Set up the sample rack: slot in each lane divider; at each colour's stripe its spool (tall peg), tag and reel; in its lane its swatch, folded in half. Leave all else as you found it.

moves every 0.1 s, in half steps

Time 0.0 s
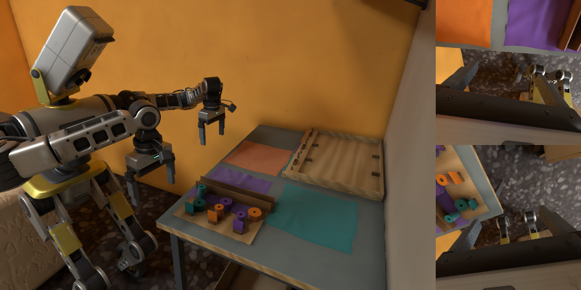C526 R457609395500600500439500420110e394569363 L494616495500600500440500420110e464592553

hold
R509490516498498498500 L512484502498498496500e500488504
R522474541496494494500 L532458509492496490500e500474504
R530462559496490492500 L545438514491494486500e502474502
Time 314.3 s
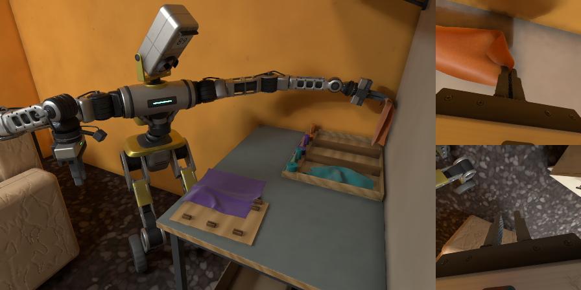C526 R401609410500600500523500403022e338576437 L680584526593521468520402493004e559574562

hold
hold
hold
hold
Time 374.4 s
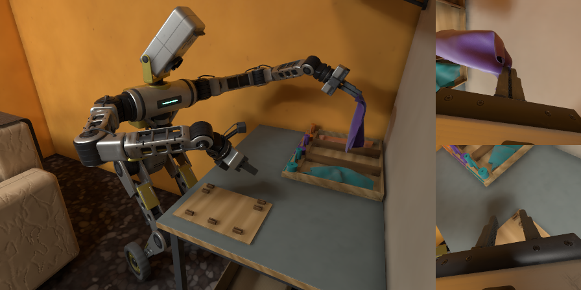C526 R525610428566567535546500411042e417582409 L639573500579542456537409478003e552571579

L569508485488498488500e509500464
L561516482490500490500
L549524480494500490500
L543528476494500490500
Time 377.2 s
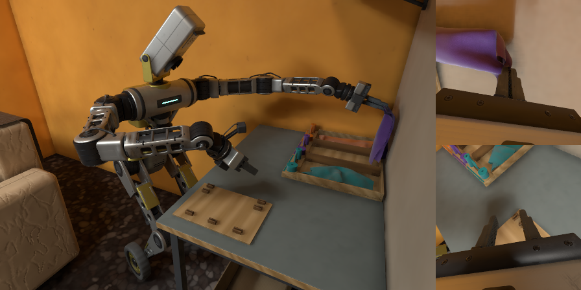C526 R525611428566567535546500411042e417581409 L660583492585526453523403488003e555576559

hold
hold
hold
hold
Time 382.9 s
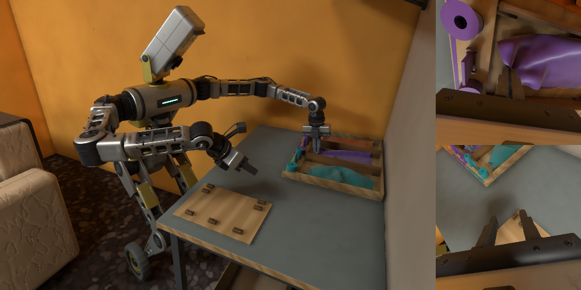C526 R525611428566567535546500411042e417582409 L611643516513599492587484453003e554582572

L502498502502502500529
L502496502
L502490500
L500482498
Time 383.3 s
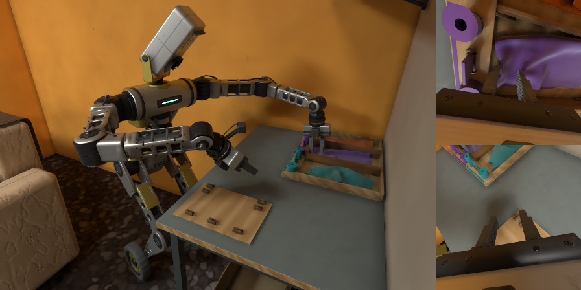C526 R525611428566567535546500411042e417582409 L611642516513599493587485452032e554582572

L500478498
L500474498500500498500
L506456490498500494500
L513436481494500490500e500476496
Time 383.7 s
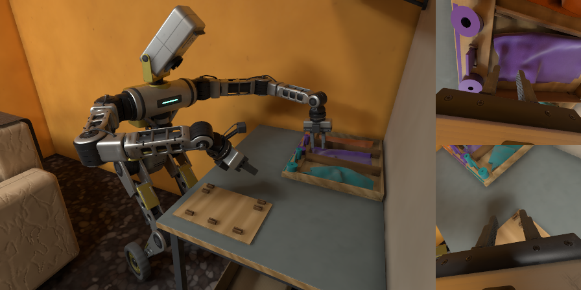C526 R525611428566567535546500411042e417582409 L612636515515599492586483452032e554580572

L515428477492500488500e500472496
L515428475492500490500
L514428463494500492500
L512428450496500492500
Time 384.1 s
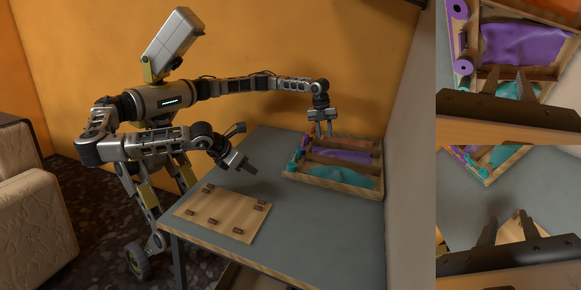C526 R525610428566567535546500411042e417582409 L615620509523597487584474453032e554575569

L510430448498500494500
L510436452496500494500
L507462470
hold
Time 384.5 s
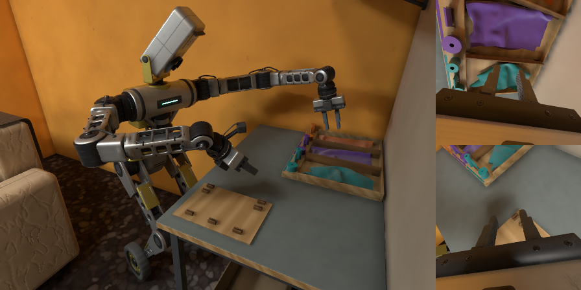C526 R525610428566567535546500411042e417582409 L617607500527595485583470454032e555570560

hold
L500500502
L498500500502502500504
L490504492504512502500
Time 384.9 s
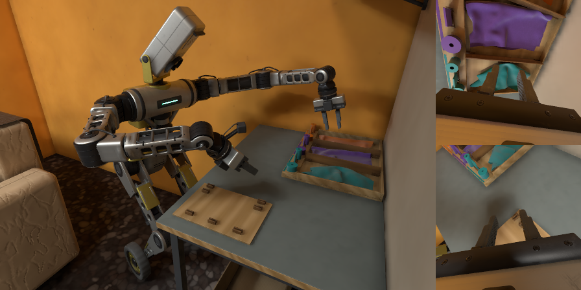C526 R525610428566567535546500411042e417582409 L617607500527595486583470453036e555570560

L481510483508524502500
L475512479510530502500
L473512477510532504500
L471512477512532504500e499494482
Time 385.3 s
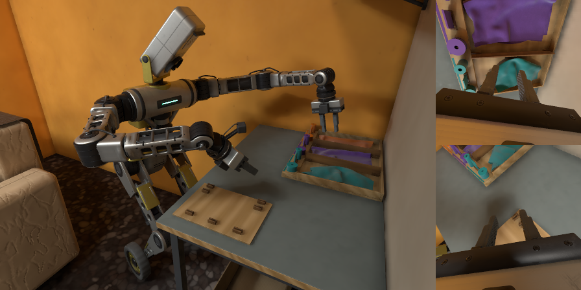C526 R525611428566567535546500411042e417582409 L612609496522597487572475436036e555570557

L471512479512532504500
L471510479510532504500
L473512479510530504500
L473510479510530504500
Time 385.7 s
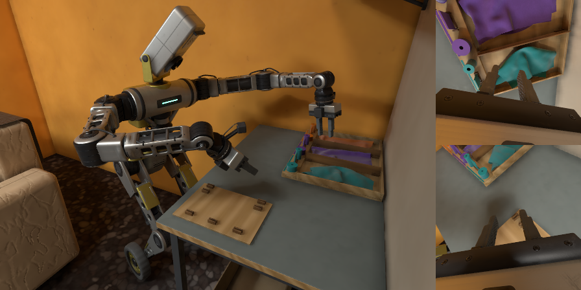C526 R525611428566567535546500411042e417582409 L606612491516598491556483419036e554570553

L473512477510532504500
L475516477508530506500
L475520477508528506500
L475522477506528504500
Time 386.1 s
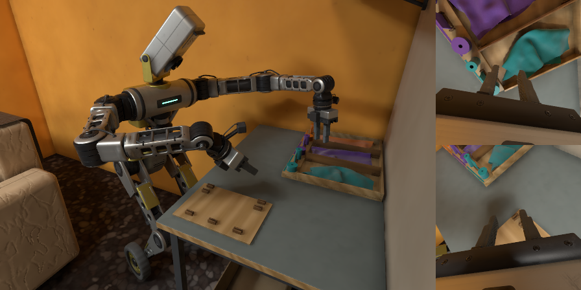C526 R525611428566567535546500411042e417582409 L600615486510599494536491407036e554571548

L475522477506528504500
L475522477506528506500
L473522477506528506500
L475520477504526506500
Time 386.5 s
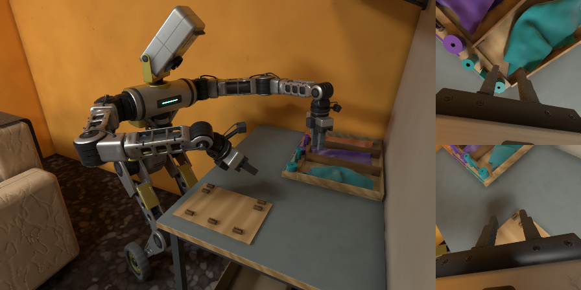C526 R525611428566567535546500411042e417582409 L595620481505600497516496401036e553573543

L475518477504526506500
L477520477506528506500
L479520479506526504500
L487514485502516502500
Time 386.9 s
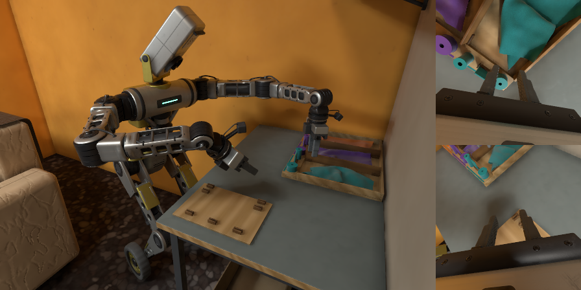C526 R525611428566567535546500411042e417582409 L590624476501600500496500400036e552575538

hold
hold
L500500500500500500500
L498504500
L494524500500502500500e502504502
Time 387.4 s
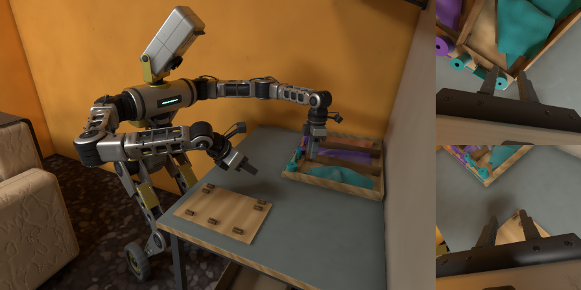C526 R525611428566567535546500411042e417582409 L589625475500600500494500400036e552576537

L492548498500504500500e502514506
L490562498502504502500
L488560498500504502500
L492546498500504500500
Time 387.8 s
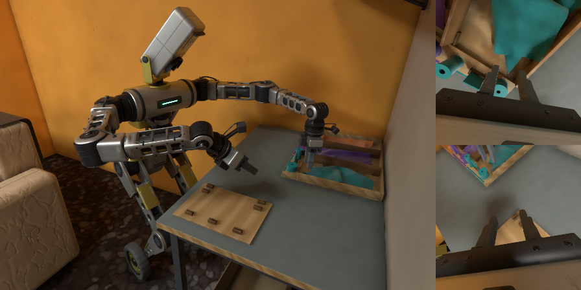C526 R525610428566567535546500411042e417582409 L587637475499600500491500400036e552580538

L496526500
L498518500
L498518502
L500518502
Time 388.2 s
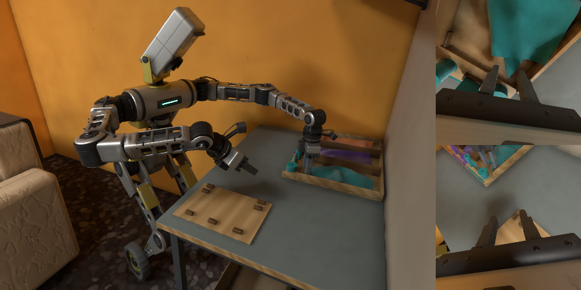C526 R525611428566567535546500411042e417582409 L586642475500600500490500401036e552583538

L500518500
L500512500
hold
hold
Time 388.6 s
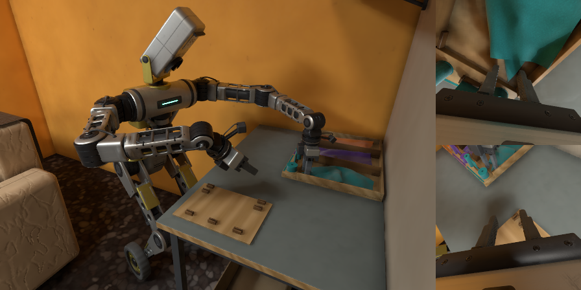C526 R525611428566567535546500411042e417582409 L586645475500600500490500400036e552584538

L500500500
L500502500
L500504500
L500504500
L500504500
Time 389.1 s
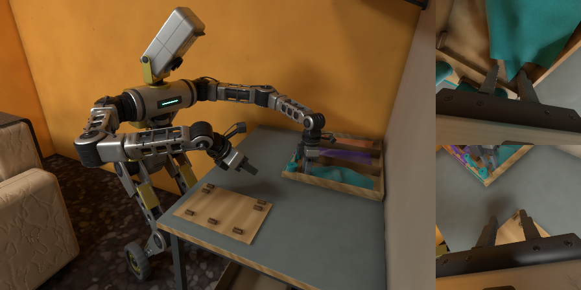C526 R525611428566567535546500411042e417582409 L586645475500600500490500400036e552584538

L500504500
L500504500
L500504500
L500504500
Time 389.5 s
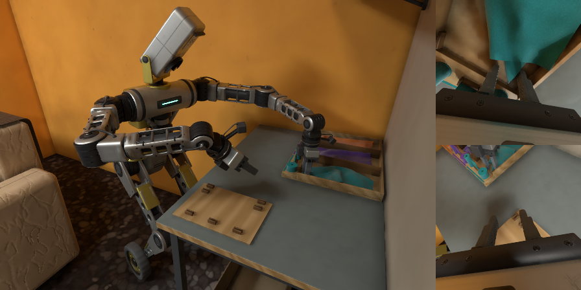C526 R525611428566567535546500411042e417582409 L586646475500600500490500400036e552584538

hold
hold
L500502500500500500464
hold
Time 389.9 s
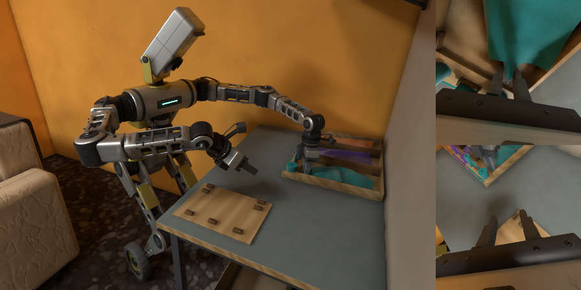C526 R525610428566567535546500411042e417582409 L586646475500600500490500401004e552585538

hold
L500500500
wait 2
L500476498
L502452498
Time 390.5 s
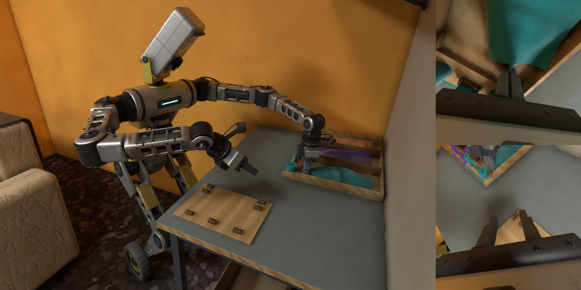C526 R525611428566567535546500411042e417582409 L586645475500600500490500400002e552584538

L504440498
L508442498498500498500
L514442495496508492500
L520440495495516484500
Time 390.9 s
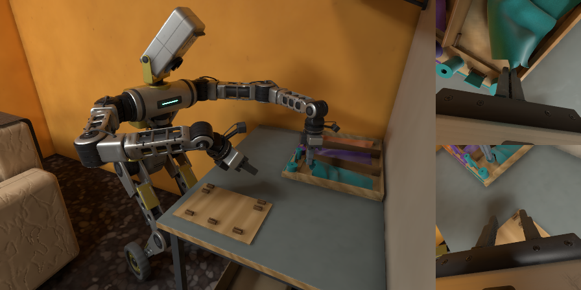C526 R525611428566567535546500411042e417582409 L588632474502600499488499401002e552579538

L522440495493520480500e503466520
L520442495493520480500e503466520
L518444495493522482500
L520444495493522482500
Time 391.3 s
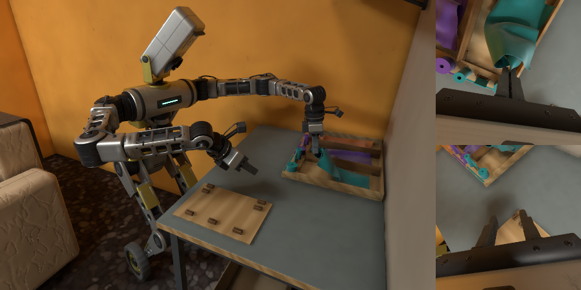C526 R525610428566567535546500411042e417582409 L592619473516598492472497404002e553572542

L522444495493520480500
L522442493493520480500
L520442495495522478500
L520440497499520476500
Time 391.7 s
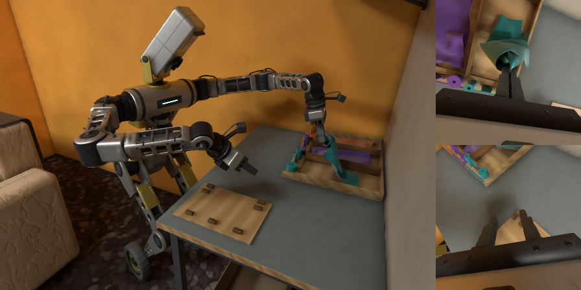C526 R525611428566567535546500411042e417582409 L597607472529594484457498410002e553568546

L518442497499520474500
L516444495499520474500
L516446495499520476500e497476514
L516444495501520476500
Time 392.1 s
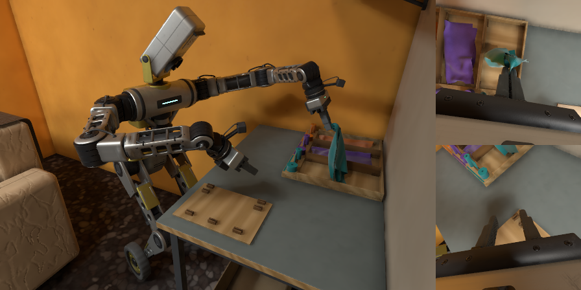C526 R525610428566567535546500411042e417582409 L601595471544587478445507417002e553564549

L516444495501522474500
L514446495499522474500
L514446495499520476500
L512444492501520476500
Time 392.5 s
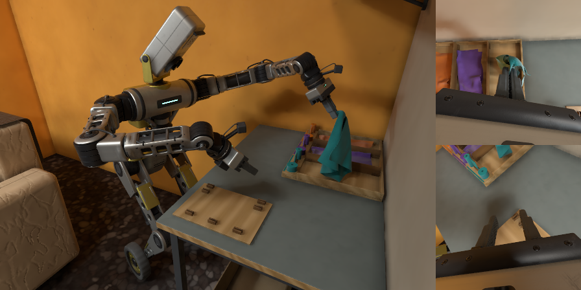C526 R525611428566567535546500411042e417582409 L604583470555578471435518426002e552560552

L506442496503518474500
L502442504505516474500
L502440506507514474500
L504440502507514476500e492476510
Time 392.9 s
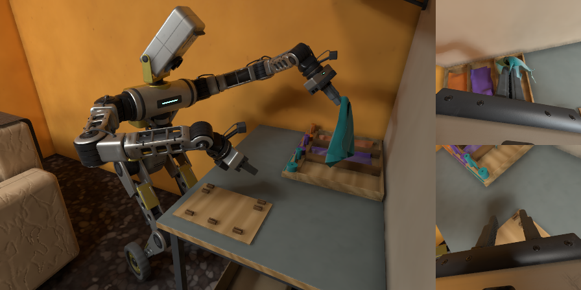C526 R525611428566567535546500411042e417582409 L605570470565568466431534435002e552557554

L502438500507514476500
L498438500507514474500
L496438500507514474500
L496440502507514474500
